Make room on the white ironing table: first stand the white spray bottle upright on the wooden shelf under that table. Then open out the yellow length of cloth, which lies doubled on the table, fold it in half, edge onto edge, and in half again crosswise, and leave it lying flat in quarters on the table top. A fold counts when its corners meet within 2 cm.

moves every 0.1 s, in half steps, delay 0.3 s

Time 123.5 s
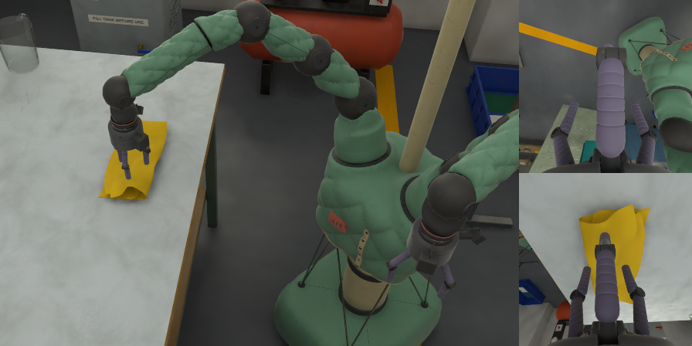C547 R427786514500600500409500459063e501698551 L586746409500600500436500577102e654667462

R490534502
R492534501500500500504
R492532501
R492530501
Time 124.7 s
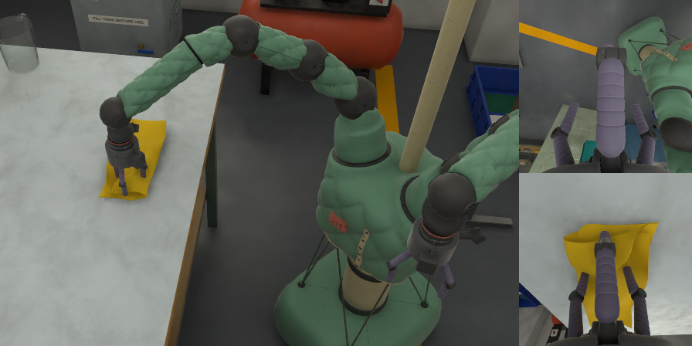C547 R423799513500600500409500459067e496705549 L586746409500600500436500577102e654667462

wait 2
R502478502
R503454504498502502504
R500422512498510502500
R500398524500518502509
R498382535500526500500
R497378541500530500500
R498408533
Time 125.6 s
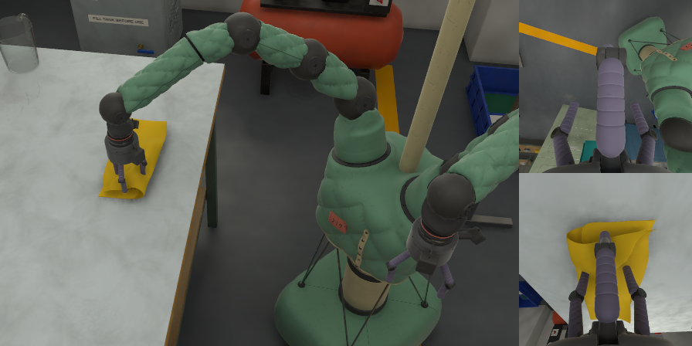C547 R423792514499600500408499461069e499701550 L586746409500600500436500577102e654667462

R500444520500514500500
hold
hold
hold
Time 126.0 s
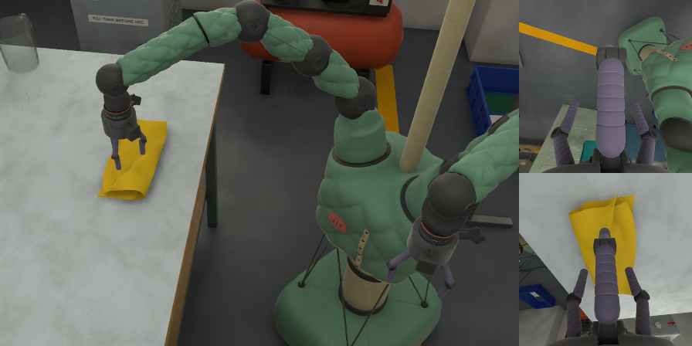C547 R423775520499600500403499474076e502696553 L586746409500600500436500577102e654667462

hold
hold
hold
R508506545500492500503
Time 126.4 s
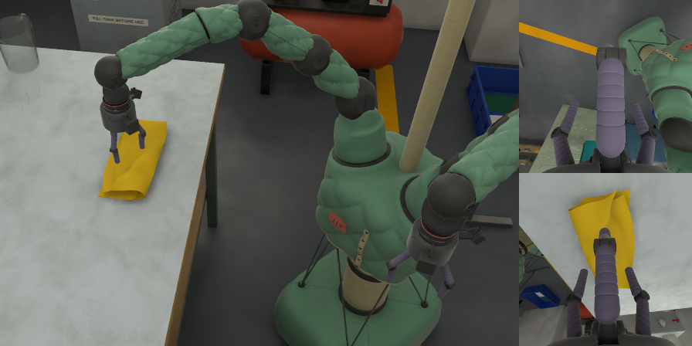C547 R422774520499600500403499476076e502696553 L586746409500600500436500577102e654667462

R515514591500484500504
R520520631500478500500
R522522642500478500506
R521528634500480500500
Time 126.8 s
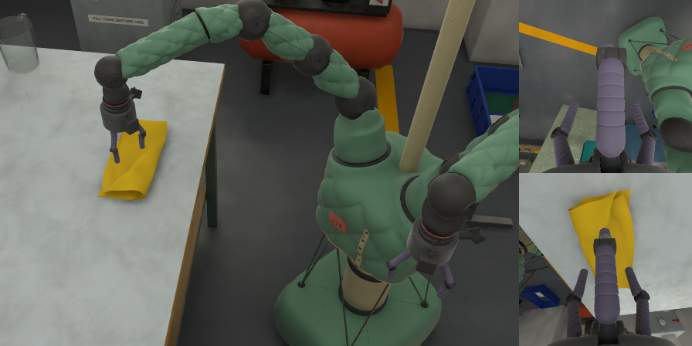C547 R423775525499600500404499473076e503695556 L586746409500600500436500577102e654667462

R520538618500482500500
R515550593
R510558567
R506556546
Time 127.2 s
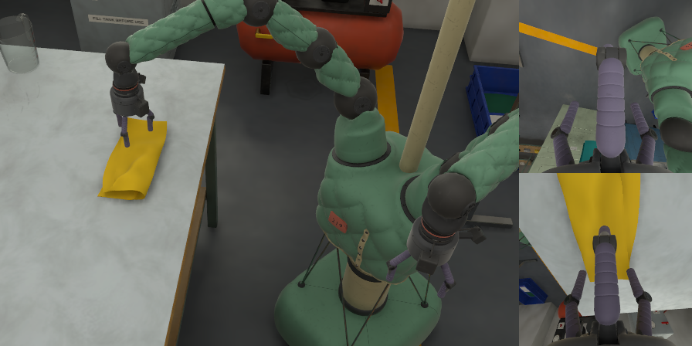C547 R426780546499600499408499462082e507692566 L586746409500600500436500577102e654667462

R503550530
R502542524
R504538520
R501534516
